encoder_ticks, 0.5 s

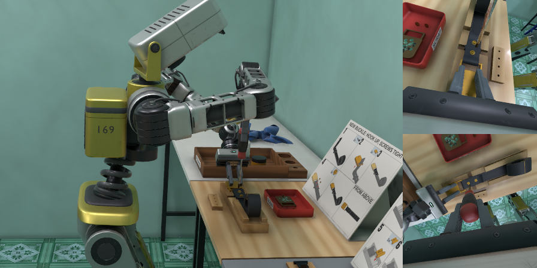R joints 99 -14 -85 72 -82 95 -87, 368 154 1032, -1 1 -100, -13 -99 -1, 29. L joints 81 72 -115 103 -38 45 -97, 370 219 853, 1 -77 -64, -100 -1 0, 22. Torso joints 409. Base. Camera -74 -1634 1528, 16 95 -26, 99 -15 6
3177,1890,1084,2862,1114,3132,1063,29,2974,2872,745,3220,1617,2560,947,22,409,0,0,2048

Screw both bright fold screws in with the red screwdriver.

3165,1871,1102,2837,1093,3150,386,18,2973,2870,744,3218,1615,2559,948,22,409,0,0,2048
